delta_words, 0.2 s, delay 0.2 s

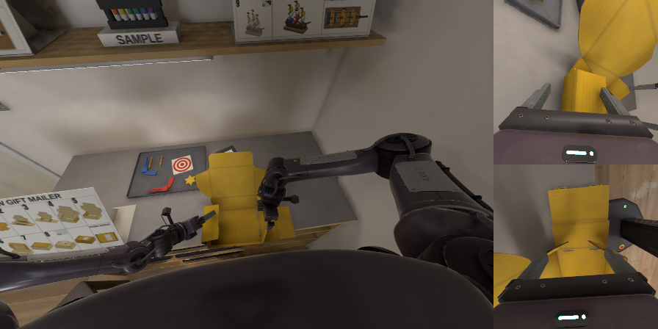R 85 691 238, 0 100 0, 9 0 -100, 110. L -185 715 231, 46 64 62, 78 -62 6, 97. Base. Head -9 54. Camera 1589, 0 81 58, 100 0 0

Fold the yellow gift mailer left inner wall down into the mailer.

R left 2 away 1 L left 5 down 9 near 2 tipnear 1 tipleft 2 close 2 B500500500
